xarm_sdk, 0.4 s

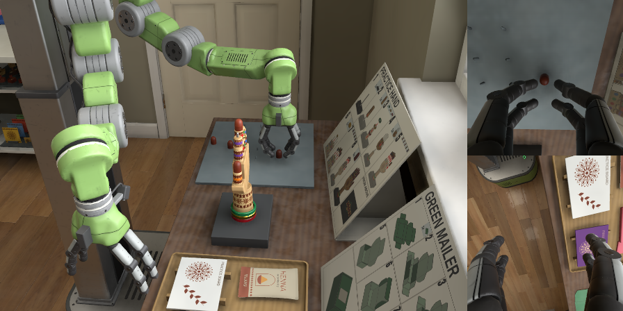R 200 -564 135, 0 1 -100, 98 -20 -1, 126, tips 18 -74 147, 18 74 147, -18 74 147, -18 -74 147. L 471 17 44, 0 0 -100, 100 0 0, 25, tips 19 21 146, 18 -19 145, -18 -19 145, -18 19 145. Base. Camera 533 -1164 771, -14 84 -53, 99 13 -5
right.set_servo_cartesian([200.3, -564.0, 134.6, -179.7, -0.5, 78.3])
right.set_gripper_position(850)
right.move_thumb(18.4, -73.8, 146.7)
right.move_index(18.4, 73.7, 146.7)
right.move_middle(-18.4, 73.7, 146.7)
right.move_ring(-18.4, -73.7, 146.7)
left.set_servo_cartesian([471.2, 16.9, 43.8, -180.0, -0.1, 89.8])
left.set_gripper_position(166)
left.move_thumb(18.6, 21.2, 145.8)
left.move_index(18.4, -19.3, 145.3)
left.move_middle(-18.4, -18.9, 145.5)
left.move_ring(-18.4, 19.2, 145.4)
base.move(0.0, 0.0, 0.0)

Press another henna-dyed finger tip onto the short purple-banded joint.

right.set_servo_cartesian([200.4, -564.1, 134.5, -179.7, -0.5, 78.3])
right.move_index(18.4, 73.6, 146.7)
right.move_middle(-18.4, 73.6, 146.7)
left.set_servo_cartesian([470.5, 16.9, 28.3, -180.0, -0.1, 89.9])
left.set_gripper_position(192)
left.move_thumb(18.6, 22.2, 146.8)
left.move_index(18.4, -22.3, 146.3)
left.move_middle(-18.4, -21.9, 146.4)
left.move_ring(-18.4, 22.2, 146.4)
